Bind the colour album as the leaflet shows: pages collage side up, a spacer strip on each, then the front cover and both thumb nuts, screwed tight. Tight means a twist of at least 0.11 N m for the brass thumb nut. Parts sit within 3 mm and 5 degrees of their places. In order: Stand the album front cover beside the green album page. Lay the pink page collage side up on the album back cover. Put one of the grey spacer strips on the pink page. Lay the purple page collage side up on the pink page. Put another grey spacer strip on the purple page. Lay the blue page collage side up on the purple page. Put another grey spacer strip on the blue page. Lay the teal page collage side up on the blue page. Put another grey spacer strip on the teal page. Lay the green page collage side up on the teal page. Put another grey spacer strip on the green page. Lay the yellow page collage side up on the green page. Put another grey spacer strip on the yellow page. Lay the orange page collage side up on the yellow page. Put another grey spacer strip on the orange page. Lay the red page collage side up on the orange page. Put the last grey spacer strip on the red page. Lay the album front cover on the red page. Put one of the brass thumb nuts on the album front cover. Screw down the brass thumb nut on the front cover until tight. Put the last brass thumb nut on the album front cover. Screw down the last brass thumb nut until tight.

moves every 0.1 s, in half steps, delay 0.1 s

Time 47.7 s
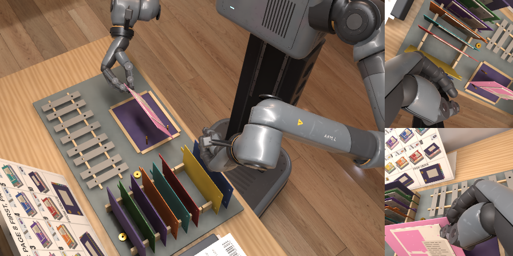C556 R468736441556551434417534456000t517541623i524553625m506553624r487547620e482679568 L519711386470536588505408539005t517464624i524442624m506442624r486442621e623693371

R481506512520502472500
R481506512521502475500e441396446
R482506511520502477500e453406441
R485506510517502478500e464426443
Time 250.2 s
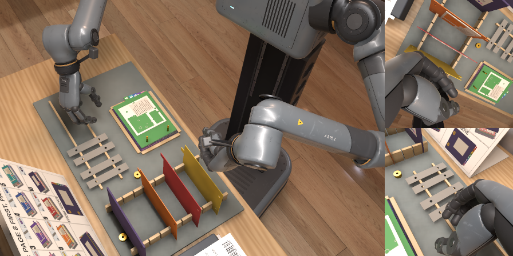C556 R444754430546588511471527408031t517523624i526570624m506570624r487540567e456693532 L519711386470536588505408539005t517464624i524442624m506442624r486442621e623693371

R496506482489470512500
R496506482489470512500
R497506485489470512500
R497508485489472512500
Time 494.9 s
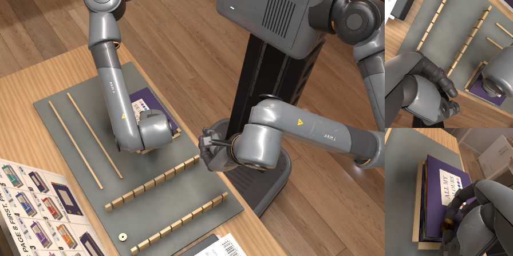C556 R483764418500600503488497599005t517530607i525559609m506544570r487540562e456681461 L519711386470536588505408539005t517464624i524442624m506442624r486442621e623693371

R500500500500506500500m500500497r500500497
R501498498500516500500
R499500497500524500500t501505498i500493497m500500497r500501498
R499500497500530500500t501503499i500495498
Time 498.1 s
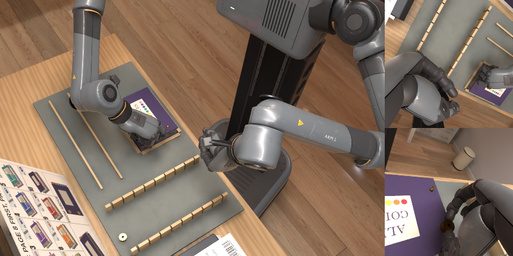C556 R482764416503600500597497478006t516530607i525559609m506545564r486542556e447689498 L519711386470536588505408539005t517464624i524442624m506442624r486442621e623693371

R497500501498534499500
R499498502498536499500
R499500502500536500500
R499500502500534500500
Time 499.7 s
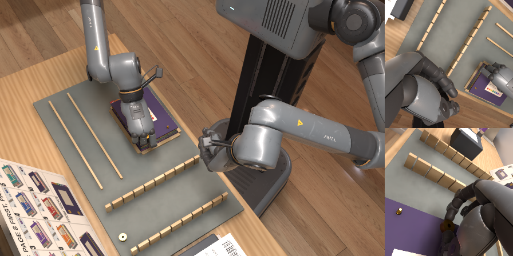C556 R482764416501600497529497404006t517529608i525558609m506545564r486542556e446683516 L519711386470536588505408539005t517464624i524442624m506442624r486442621e623693371

R504498500500518500500e561606555
R500500500499518502500e564594545
R501500498499518502500e564582534
R500500500502518501500e562572524
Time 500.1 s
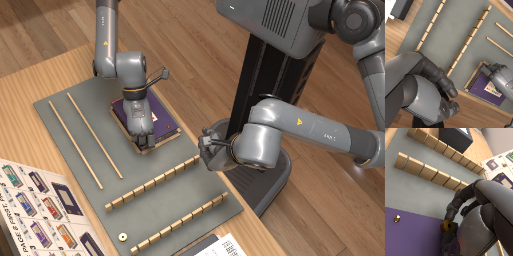C556 R481764416501600497517496402006t517529608i525558609m506545564r486542556e456699525 L519711386470536588505408539005t517464624i524442624m506442624r486442621e623693371

R497500501e543546513
R498500499502504501500e518518505
R500500500t502506498i499494497
Rt502503499i500496498
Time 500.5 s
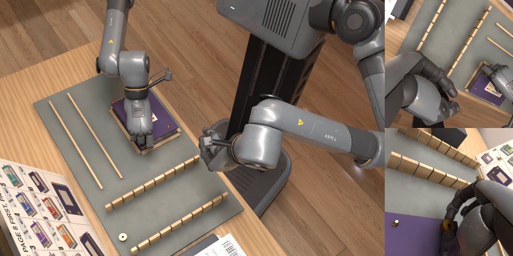C556 R481764417501600497511497401006t517529608i525558609m506545564r486542556e464709528 L519711386470536588505408539005t517464624i524442624m506442624r486442621e623693371

Rt501502499i500498499r500500501
Rt500501500i500499500r500500501
R500498500t500499500i500500499r500500499e511510501
Ri500501500r500500499
Rt500498500i500502500
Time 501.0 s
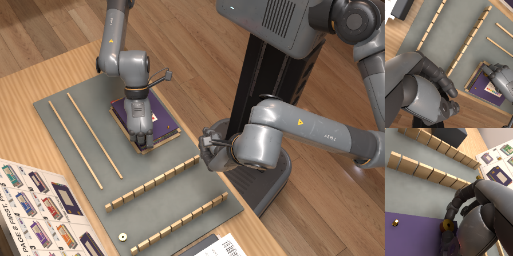C556 R481764417501600497511497401007t517528608i525559609m506545564r486542557e465709528 L519711386470536588505408539005t517464624i524442624m506442624r486442621e623693371

Rt500497500i500502500
Rt500494501i501507500m500500502r500499502
Rt500493501i501509500m500499505r500499505
Rt500497499m500500506r500498506
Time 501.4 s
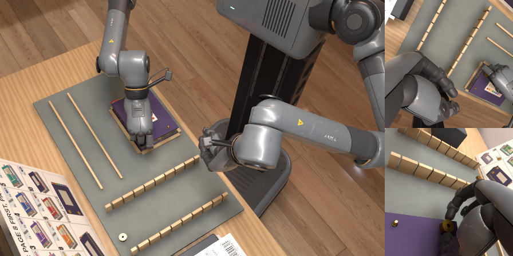C556 R481764417500600497511497401015t517523609i526565609m506545565r487542557e466710528 L519711386470536588505408539005t517464624i524442624m506442624r486442621e623693371

Rt500500499m500500506r500498506
Rt500502499m500500506r500499505
R500500500500498500500r500500504
R500500500500494500500
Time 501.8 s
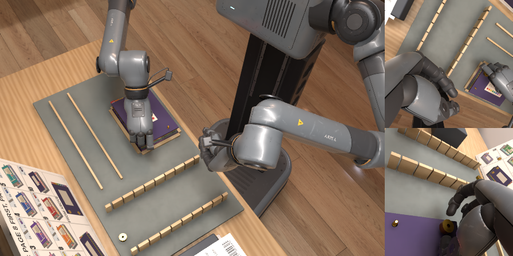C556 R481764417500600498511497401018t517522608i526570609m506544573r487540565e466710528 L519711386470536588505408539005t517464624i524442624m506442624r486442621e623693371

R500500500500484500500m500500501
R501500498500474500500
R501500498500468500500
R501502498500466500500
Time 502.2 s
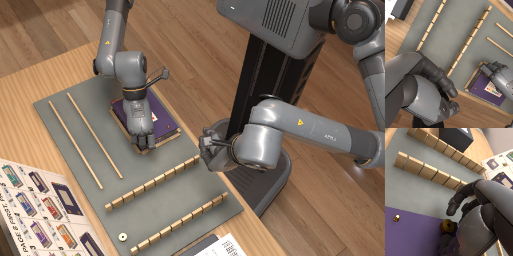C556 R481764417501600498522498402018t517523608i526570609m506544574r487540566e464709527 L519711386470536588505408539005t517464624i524442624m506442624r486442621e623693371

R501500498498466499500
R503500499498464499500
R503500499500464500500
R503500499500464500500
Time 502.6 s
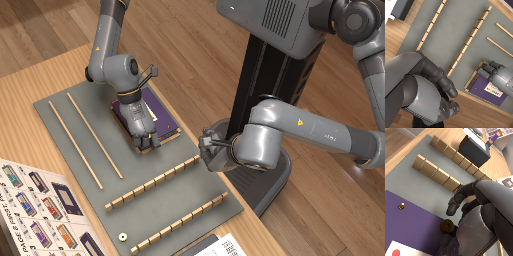C556 R481764416501600497546497411018t517523608i526570609m506544575r487540566e462707523 L519711386470536588505408539005t517464624i524442624m506442624r486442621e623693371

R503500499500464500500
R500500500500466500500
R502500501500466500500
R503498499500464500500
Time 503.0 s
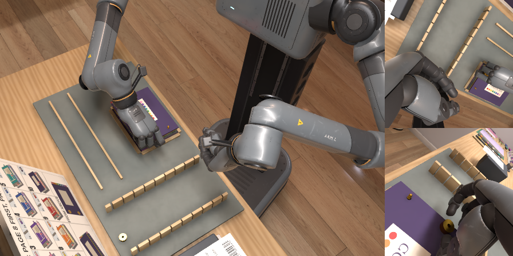C556 R482764416502600498571497429018t517523608i526570609m506544575r487540566e460708517 L519711386470536588505408539005t517464624i524442624m506442624r486442621e623693371

R503498499500464500500
R503500499502466501500
R502500501502466501500
R502500501501464498500
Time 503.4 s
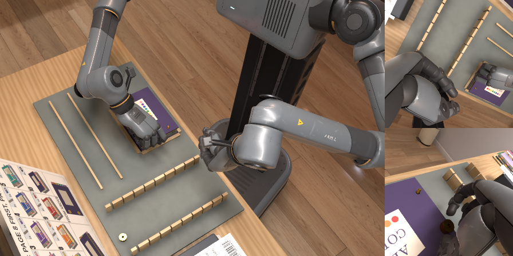C556 R482764416502600498587497450018t517523608i526570609m506544575r487540566e458707510 L519711386470536588505408539005t517464624i524442624m506442624r486442621e623693371

R502500501501464498500
R503498499500466500500
R503500499500466500500
R500500500502464501500
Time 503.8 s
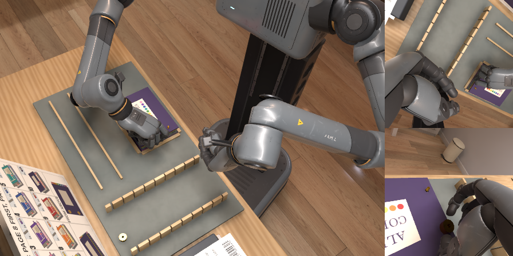C556 R483764416503600499597497475018t517523608i526570609m506544575r487540566e457707503 L519711386470536588505408539005t517464624i524442624m506442624r486442621e623693371

R500500500502464501500
R502500501500466500500
R502500501500466500500
R502500501500464500500
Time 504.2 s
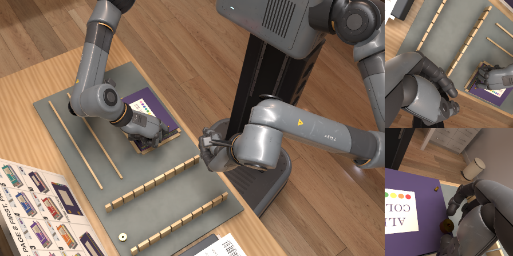C556 R483764416503600500600497498018t517523608i526570609m506544575r487540566e457706497 L519711386470536588505408539005t517464624i524442624m506442624r486442621e623693371

R502500501500464500500
R502500501500466500500
R502500501500466500500
R499500502501464503500
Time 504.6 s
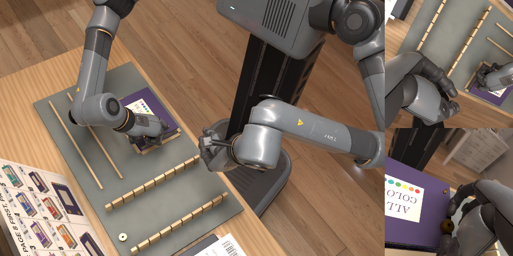C556 R483764417503600501596497528018t517523608i526570609m506544575r487540566e456704489 L519711386470536588505408539005t517464624i524442624m506442624r486442621e623693371

R502500501501464503500
R502498501500466500500
R499498502500466500500
R501500503500464500500
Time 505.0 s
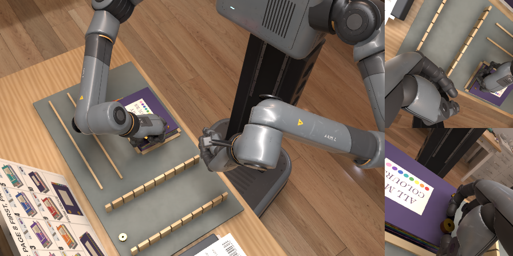C556 R483764417502600501587497550018t517523608i526570609m506544575r487540566e457702484 L519711386470536588505408539005t517464624i524442624m506442624r486442621e623693371

R502500501500464500500
R502500501500464500500
R502500501502466501500
R500500500502466501500e497478473
